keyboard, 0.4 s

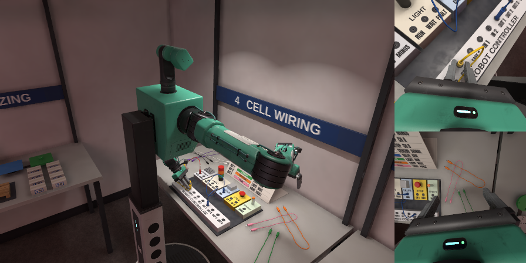R 429 751 1060, 24 94 25, 72 0 -69, 110. L -63 1027 1404, 58 77 -28, -43 0 -90, 20. Base. Camera 1089, 0 42 91, 100 1 0

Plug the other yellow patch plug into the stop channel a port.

L> a4 r9 w2
